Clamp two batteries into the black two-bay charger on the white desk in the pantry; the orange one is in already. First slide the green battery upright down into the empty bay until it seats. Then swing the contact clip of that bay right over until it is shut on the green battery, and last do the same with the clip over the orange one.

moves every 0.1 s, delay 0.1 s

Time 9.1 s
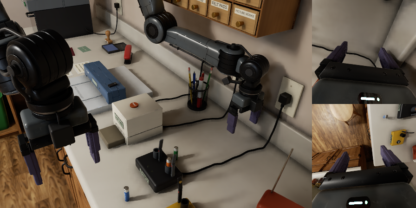C533 R459595343500600500587500550094e409562414 L574647440500600500587500550094e505579497

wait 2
Le503500503
hold
Le507498504
hold
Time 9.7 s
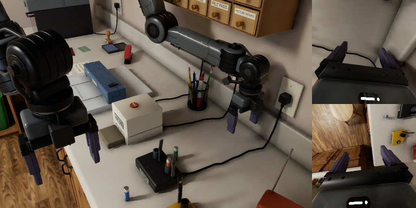C533 R459595344500600500587500550094e409562414 L574647440500600500587500550094e506579498

Le509497503
Le512496502
Le512496502
Le512495501
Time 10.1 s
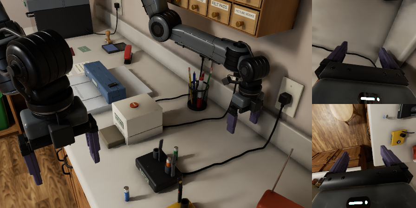C533 R459595344500600500587500550094e409562414 L573647440500600500587500550094e510578500

Le513494501
Le514493501
Le516491501
L508496499
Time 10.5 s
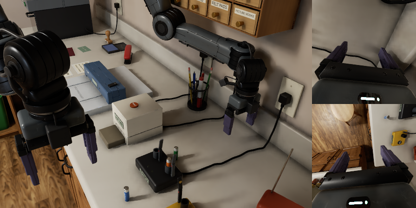C533 R457595344499600500587501550094e409563414 L571648440499600500587501549094e514577500

hold
hold
hold
hold
L505497500
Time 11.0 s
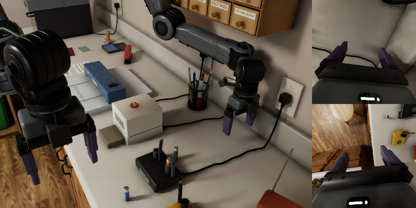C533 R458595343499600500587501550094e410562414 L570649440499600500587501549094e514577500

B500492500
L506498501500500500500 B500478500
B500462500
B500451499
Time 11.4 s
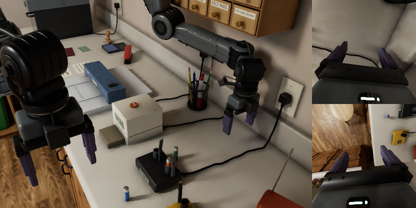C533 R456595342500600500587500550094e406562412 L569647438499600500587500550094e510576498

B500447499
B500451500
B500460500
B500474500
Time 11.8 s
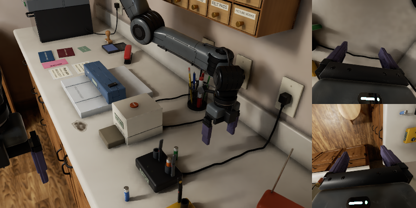C533 R436595330500600500587500549094e387562401 L549648426499600500587501549094e491576487

hold
hold
hold
hold
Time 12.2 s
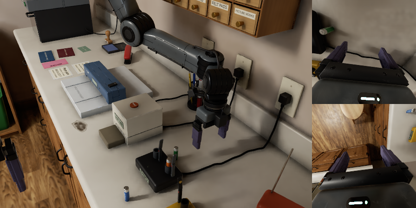C533 R431595327500600500587500549094e381562398 L543648424499600500587501549094e485577484

hold
R500500500
hold
hold
L496498499500495499460
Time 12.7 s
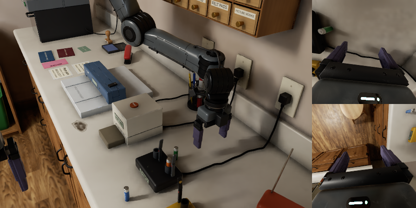C533 R431595328500600500587500549094e381562398 L543648424499600500587501549094e486577484

L493495498499490499460
L489494497499486499460
L488492497499484498500
L486492496498483498500
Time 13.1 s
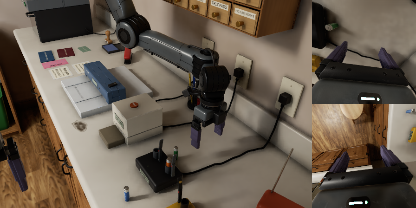C533 R431595328500600500587500549094e381562398 L540646422501600499578500563088e481579485

L486491496498482499460
L487491496499482499471
L487492496499483498500
L486494497499483498500
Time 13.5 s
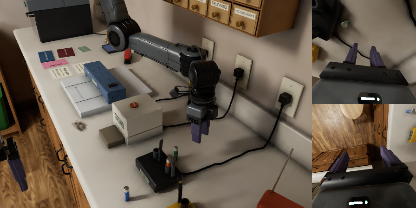C533 R431595327500600500587500549094e381562398 L534642421504600497558500582038e473582486

L486494497499483498500
L487494496499483498500
L487494495499482498500
L486495495499482498500
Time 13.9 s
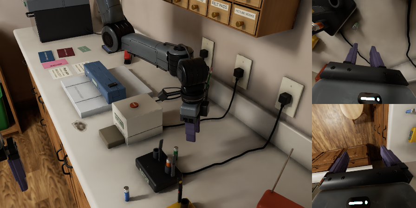C533 R431595328500600500587500549094e381562398 L528639419508600497534500594038e468584489

L486496496500483498500
L486497496500483498500
L486497496500483497500
L485498497500483498500
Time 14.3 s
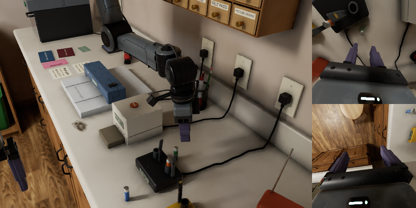C533 R431595328500600500587500549094e381562398 L522638417511599499508500600038e466585493

L486499497500485498500
L490499498500489498500
L493499499500492499500
L496500499
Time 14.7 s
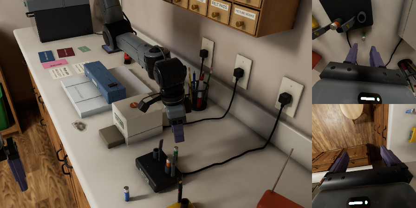C533 R431595328500600500587500549094e381562398 L516637416515599502487500599038e467585495

L499500499500499500500
L500500500
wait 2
L500510499
L501521498
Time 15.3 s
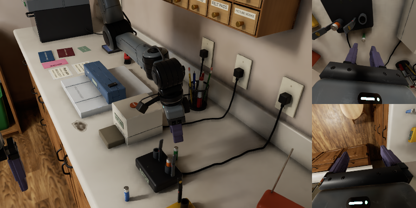C533 R431595328500600500587500549094e381562398 L516637416515599502485500599038e467585496

L500526499
L500525500
L500521500
L500516500
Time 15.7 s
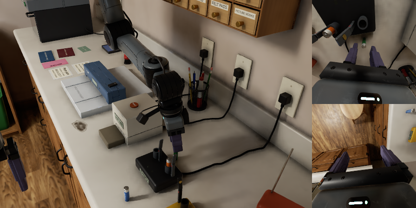C533 R431595328500600500587500549094e381562398 L516647416514599502485500599038e468585495

L500509500
hold
hold
hold
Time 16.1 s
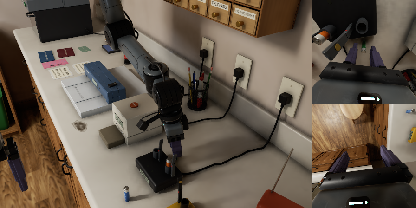C533 R431595328500600500587500549094e381562398 L516652416515599502485500599038e468585495

hold
L500500500500500500462
hold
hold
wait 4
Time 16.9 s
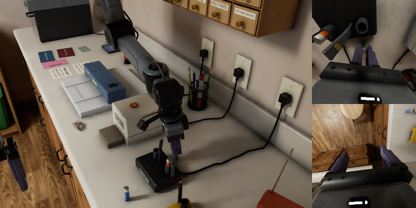C533 R431595328500600500587500549094e381562398 L516652416515599502485500599013e468585495

hold
L500492500
L500478500
L499465499500502500500
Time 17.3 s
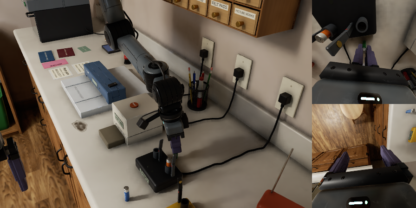C533 R431595328500600500587500549094e381562398 L516651416515599502485500599012e468585495

L496458498500507500500
L494461498500512500500
L493471498501515500500
L493481497501517500500
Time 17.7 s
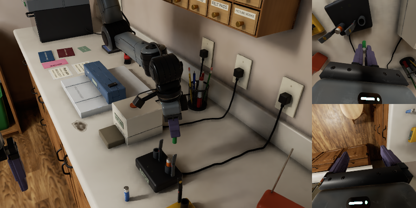C533 R431595328500600500587500549094e381562398 L514632415515599500498501600012e466585496

L493487497500518500500
L492492497500517501500
L492494496500517501500
L493495496500518500500
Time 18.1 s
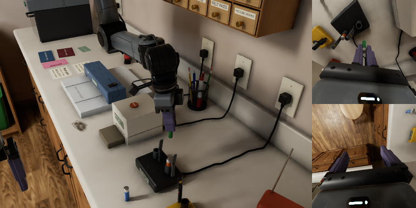C533 R431595328500600500587500549094e381562398 L511627414514599496525500597012e462586495

L493496497500518500500
L493496498500517500500
L492497497500517500500e490500494
L492498497500517500500e490500493
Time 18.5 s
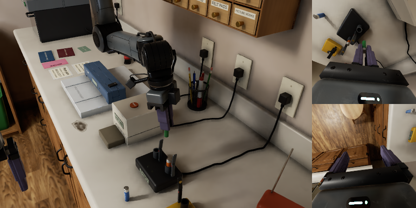C533 R431595328500600500587500549094e381562398 L507625412512599492550500587012e458586494

L492498496500517500500
L492499497500518500500
L492499497500518500500
L492499497500517500500
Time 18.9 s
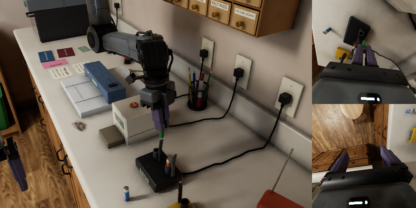C533 R431595328500600500587500549094e381562398 L504625411510599489571500570012e454586491

L493500497500516500500
L494500498500513500500
L496500498500509500500
L497500498500506500500
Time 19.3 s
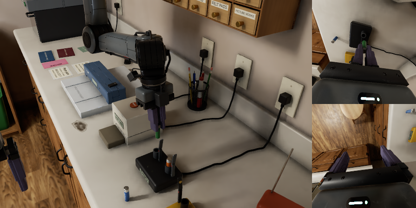C533 R431595328500600500587500549094e381562398 L501624410508599487585500553012e450586489

hold
hold
hold
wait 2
L500512501
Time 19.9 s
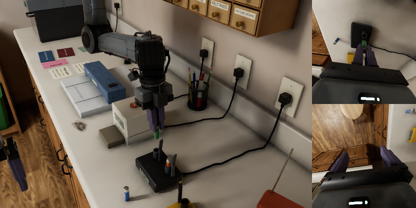C533 R431595328500600500587500549094e381562398 L500625410507599487587500550012e450586489

L500524501
L500526501
L500521500500500500500
L500512499
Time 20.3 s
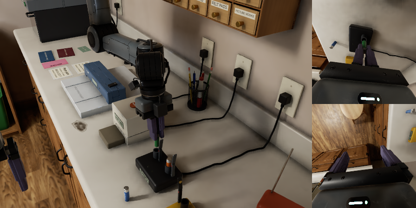C533 R431595328500600500587500549094e381562398 L501634410507599487587500550012e454587493

hold
hold
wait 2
L500501500
L500503499
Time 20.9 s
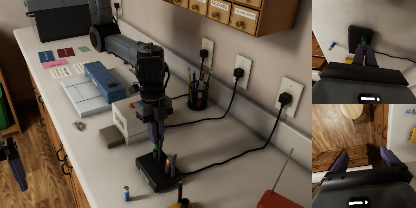C533 R431595328500600500587500549094e381562398 L500636410507599487587500550012e456587494

L500505499
L500505500
L500505500
L500506500
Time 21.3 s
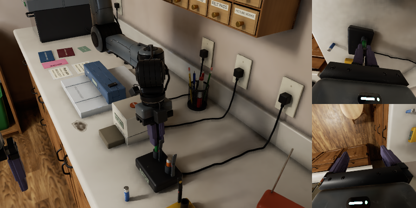C533 R431595328500600500587500549094e381562398 L501638409507599487587500550012e457587494

L500506500
L500506500
L500506500
L500505499
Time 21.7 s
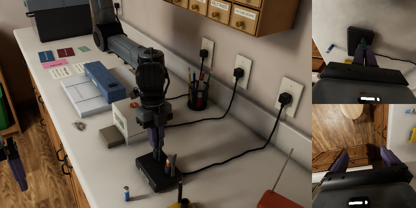C533 R431595328500600500587500549094e381562398 L500640409507599487587500550012e458587495

L500505500
L500505500
L500506500
L500505500
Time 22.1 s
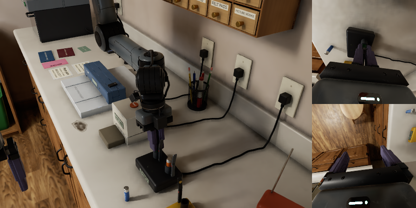C533 R431595328500600500587500549094e381562398 L500643409507599487587500550012e459586496

L500500500
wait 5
L500500500500500500514
L501500500
hold
hold
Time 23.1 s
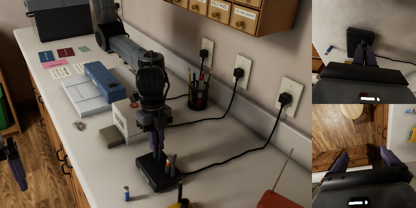C533 R431595328500600500587500549094e381562398 L501643409507599487587500550012e460586496

L500500500
hold
hold
L500490500
L500475500500500500474
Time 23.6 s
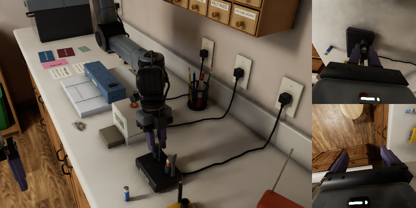C533 R431595328500600500587500549094e381562398 L501643409507599487587500550026e460586496

L500467500
L501465500
L505473494
L509485485
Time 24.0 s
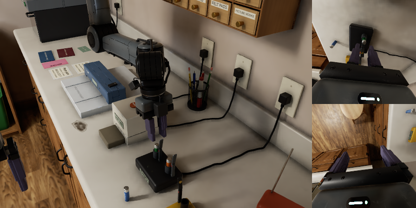C533 R431595328500600500587500549094e381562398 L501630409507599487587500550024e453586491

L512496479
L512503477
L510509482
L506515491
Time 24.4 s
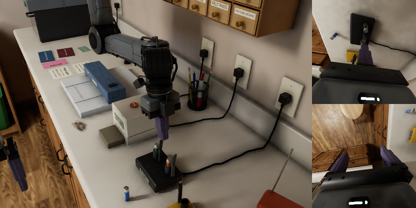C533 R431595328500600500587500549094e381562398 L505627401507599487587500550000e458584483

L500514502
L494509511
L490506517
L489506518
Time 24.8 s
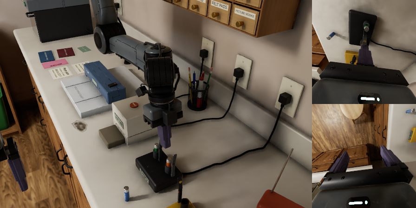C533 R431595327500600500587500549094e381562398 L506632401507599487587500550000e461585485

L491508515
L494511511
L497512507
L498510504
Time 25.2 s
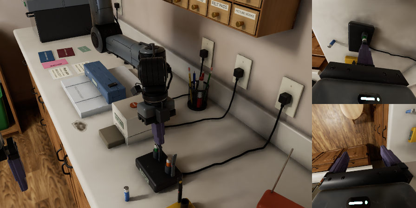C533 R431595328500600500587500549094e381562398 L502635407507599487587500550000e457586492

L499506502
hold
hold
L500493499
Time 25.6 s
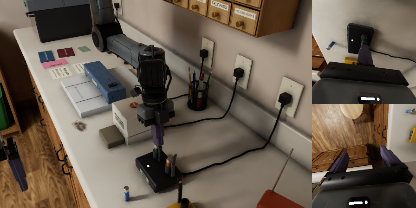C533 R431595327500600500587500549094e381562398 L502637408507599487587500550000e457586494

L503480495
L511474481
L518476469
L521483462
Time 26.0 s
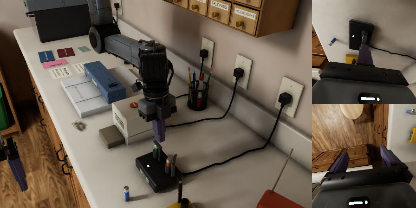C533 R431595328500600500587500549094e381562398 L504631405507599487587500550000e457586488

L521490461
L520498464
L517504471
L511512482
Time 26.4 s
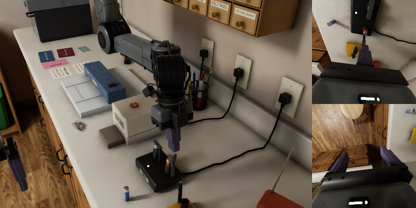C533 R431595327500600500587500549094e381562398 L513626388507599488587500550000e468579473

L504516493
L497513506
L492507515
L490506519
